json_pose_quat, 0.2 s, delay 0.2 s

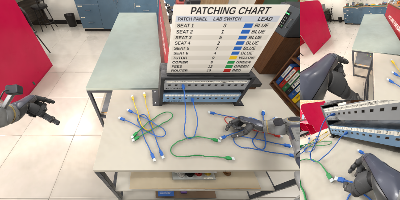R 485 -405 856, -23 67 -71, 94 33 0, 15, tips 15 26 124, 15 68 125, 6 44 75, -10 40 66, -22 39 60. L 457 367 1061, 28 -45 -85, -85 -53 0, 72, tips 15 12 123, 15 -106 124, 6 -44 74, -10 -40 66, -21 -39 60. Base. Head 0 47. Camera 113 0 1494, 68 0 -73, 0 -100 0
{"right": {"position": [0.485, -0.405, 0.856], "rotation": [0.312, -0.533, -0.755, -0.222], "gripper": 0.015, "thumb": [0.015, 0.026, 0.124], "index": [0.015, 0.068, 0.125], "middle": [0.006, 0.044, 0.075], "ring": [-0.010, 0.040, 0.066], "little": [-0.022, 0.039, 0.060]}, "left": {"position": [0.457, 0.367, 1.061], "rotation": [0.133, 0.841, -0.466, 0.242], "gripper": 0.072, "thumb": [0.015, 0.012, 0.123], "index": [0.015, -0.106, 0.124], "middle": [0.006, -0.044, 0.074], "ring": [-0.010, -0.040, 0.066], "little": [-0.021, -0.039, 0.060]}, "base": [0.000, 0.000, 0.000], "head": [-0.001, 0.820]}

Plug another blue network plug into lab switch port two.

{"right": {"position": [0.475, -0.383, 0.835], "rotation": [0.315, -0.522, -0.762, -0.216], "gripper": 0.010, "thumb": [0.015, 0.028, 0.125], "index": [0.015, 0.063, 0.126], "middle": [0.006, 0.044, 0.074], "little": [-0.021, 0.039, 0.060]}, "left": {"ring": [-0.010, -0.040, 0.067]}, "head": [-0.004, 0.819]}
